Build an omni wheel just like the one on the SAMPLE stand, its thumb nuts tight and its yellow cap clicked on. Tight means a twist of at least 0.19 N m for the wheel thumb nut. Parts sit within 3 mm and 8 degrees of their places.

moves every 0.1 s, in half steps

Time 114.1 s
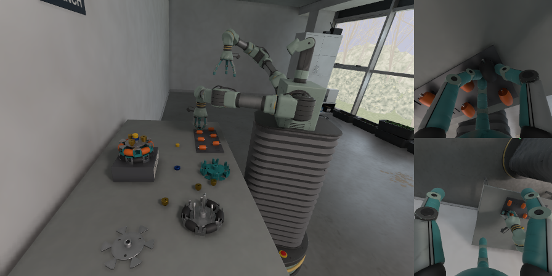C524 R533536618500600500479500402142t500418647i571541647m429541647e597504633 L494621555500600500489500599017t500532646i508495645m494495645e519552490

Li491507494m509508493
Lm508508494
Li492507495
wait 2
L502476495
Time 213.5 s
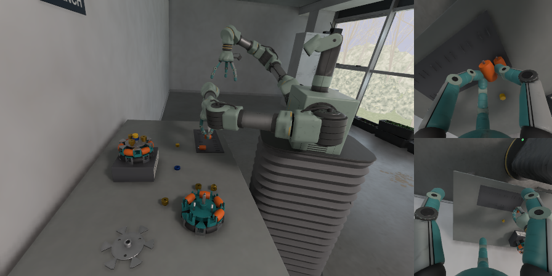C524 R527537566500600500480500402142t500418647i571541647m429541647e593504573 L505606499501600500507500400015t500532647i506496644m494496646e513557431

L488466377502528490500
L484468355504534489500
L485474348503536488500
L485476348505538487500
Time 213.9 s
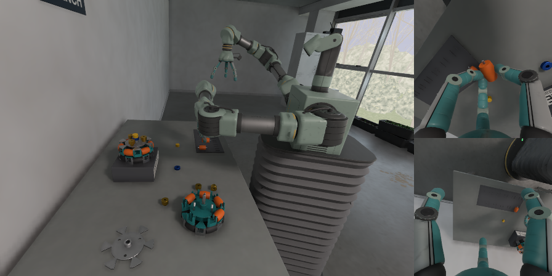C524 R527536566500600500480500402142t500418647i571541647m429541647e593504573 L502602475507600501487502401015t500532647i506496644m494496646e506555408

L485480348505538487500
L484480346505538487500
L484484346505538487500
L484484346505538487500
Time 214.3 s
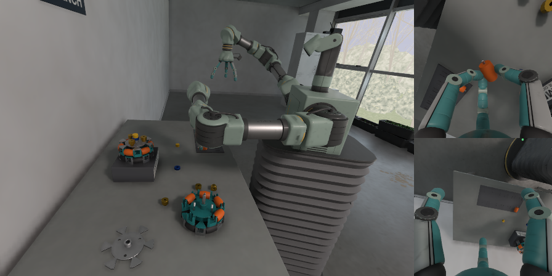C524 R527536566500600500480500402142t500418647i571541647m429541647e593504573 L500599449515599502466507406015t500532647i506496644m493496646e505552383

L484488346507538488500e525486366
L484488346507536488500t500487495i492507494m507509495e535486373
L484490346509536487500e538488380
L484490346509536487500e546482387
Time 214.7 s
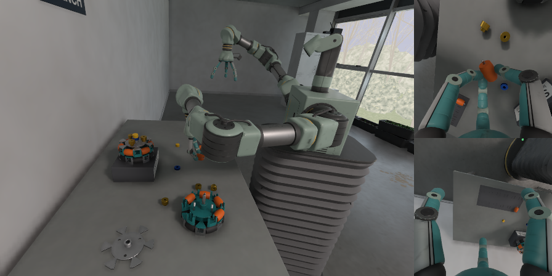C524 R527536566500600500480500402142t500418647i571541647m429541647e593504573 L497597426522597503449514415015t500531646i506496644m493496646e510550360

L484494346510538489500e549476397
L484498346510538489500
L485498348513538490500
L485502348513536490500
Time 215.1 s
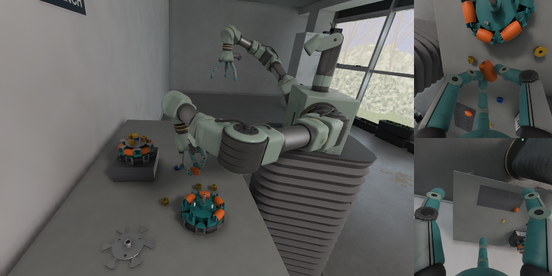C524 R527536566500600500480500402142t500418647i571541647m429541647e593504573 L494597396531595504432525431015t500531646i506496644m493496646e520546341

L485506348513536490500
L486514354513534490500
L486522367511532490500
R503498501 L490530399510526493500
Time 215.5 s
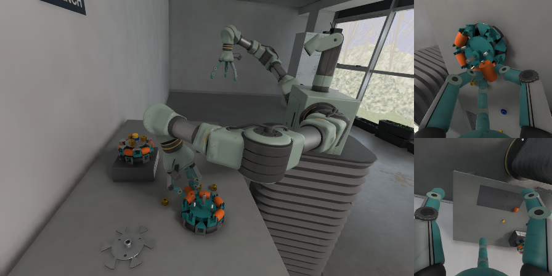C524 R527536566500600500480500402142t500418647i571541647m429541647e593504573 L491600372537593505422534448015t500531646i506496644m493496646e528543331

L494532432506518495500
L499524465
hold
hold
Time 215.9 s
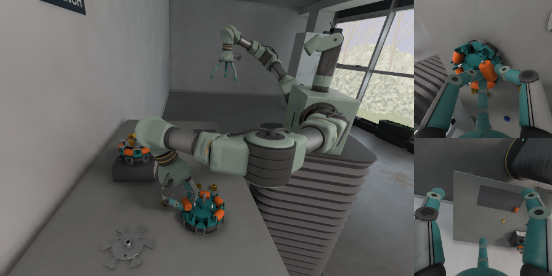C524 R527536566500600500480500402142t500418647i571541647m429541647e593504573 L490604365540592505420537453015t500531646i506496644m493496646e530544329

hold
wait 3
L502498504
hold
Li493507495
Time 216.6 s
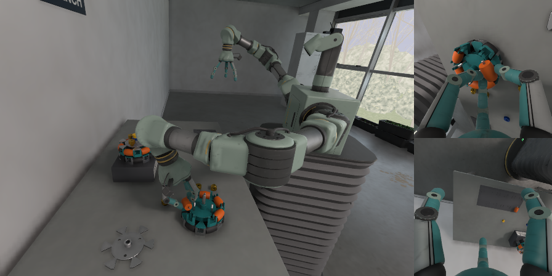C524 R527536566500600500480500402142t500418647i571541647m429541647e593504573 L490604366539592504420537453015t500531646i506496644m493496646e529544329

hold
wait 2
L502498504498498501500
L502498504496496500500
L503500505494494501500
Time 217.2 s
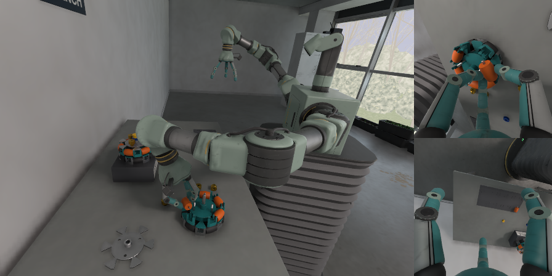C524 R527536566500600500480500402142t500418647i571541647m429541647e593504573 L490604366539592504420536452015t500531646i506496644m493496646e529544329

L502502504
L502504504
L503506501
L503508501
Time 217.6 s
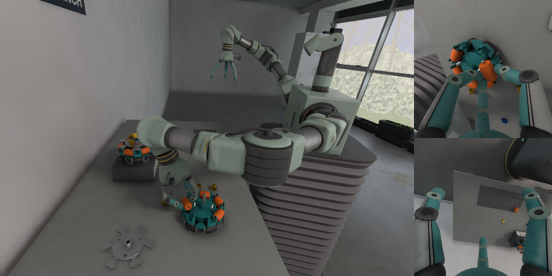C524 R527536566500600500480500402142t500418647i571541647m429541647e593504573 L490605367539592503421535450015t500531646i506496644m493496646e529545330

L502508499504500503500
L502506499512500507500
L503504496522500509500
L506504495528500513500
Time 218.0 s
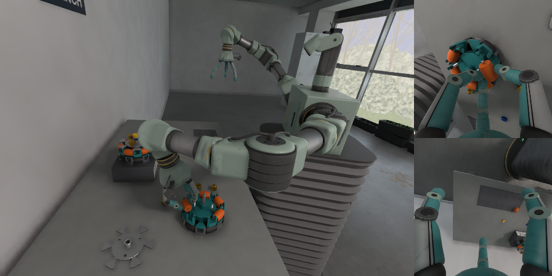C524 R527536566500600500480500402142t500418647i571541647m429541647e593504573 L490606367536593508420536452015t500531646i506496644m493496646e531547328

L506506493527500511500
L506508493520500508500
L503510496511500504500
L504512498
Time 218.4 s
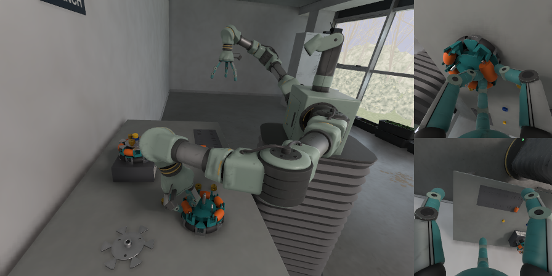C524 R527536566500600500480500402142t500418647i571541647m429541647e593504573 L491608366532593520418537457015t500532646i506496644m493496646e536550323

L503512501
L502512499
L502512499
L502508499
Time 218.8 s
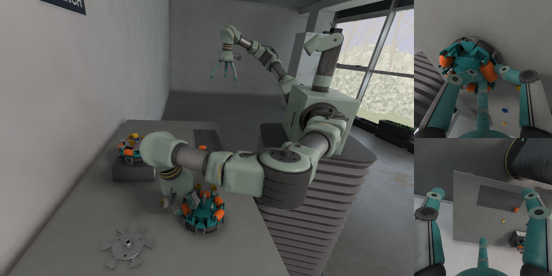C524 R527536566500600500480500402142t500418647i571541647m429541647e593504573 L490610366531593521418537457015t500532646i506496644m493496646e536551323

L503504501
hold
L503498501
hold
hold
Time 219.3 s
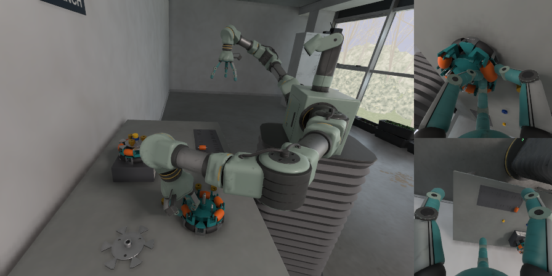C524 R527536566500600500480500402142t500418647i571541647m429541647e593504573 L491612366531593521418537457015t500532646i506496644m493496646e536551323

Lt500493498i496504497m504505497
Lt500499500i500501500m500501500
Lt500501500i501499500m499499500
Lt500502500i502499500m498499500
Lt500503500i503498500m497498500
Lt500507500i510494501m491495500
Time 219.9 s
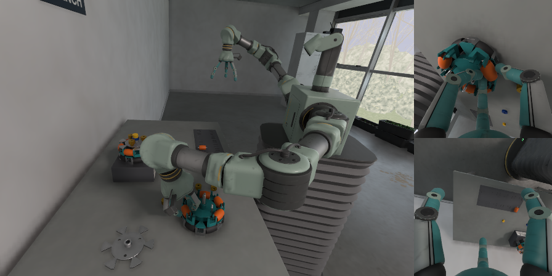C524 R527536566500600500480500402142t500418647i571541647m429541647e593504573 L491612366531593521418537457020t500535647i508495644m491494646e536551323

Lt500514500i524487502m477487500
Lt500512500i527485502m477487500
Lt500505500i520489501
Lt500498500i509495501
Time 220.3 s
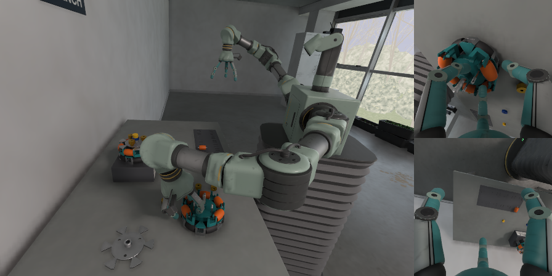C524 R527536566500600500480500402142t500418647i571541647m429541647e593504573 L491612366531593521418537457064t500547647i532481646m470482647e536551323

Lt500495500i502499500
Lt500494500m498499500
Lt500495500m498500500
Lm498500500
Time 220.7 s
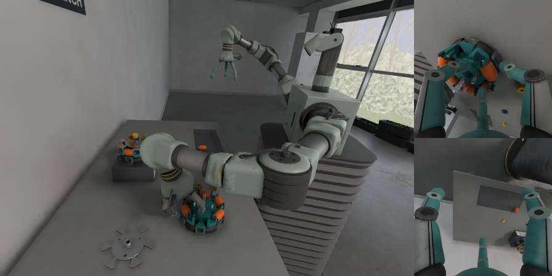C524 R527536566500600500480500402142t500418647i571541647m429541647e593504573 L491612366531593521418537457063t500541647i534480646m467480646e536551323

Lm497500500
hold
L503486501
L503458501m497500501
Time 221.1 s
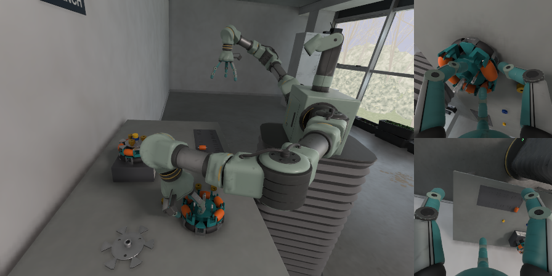C524 R527536566500600500480500402142t500418647i571541647m429541647e593504573 L491611366531593521418537457063t500540647i534480646m466480646e536551323

L503436505501502502500m499500501
L505430515502506504500m501500500
L506436541503518507500
L509446580506534513500
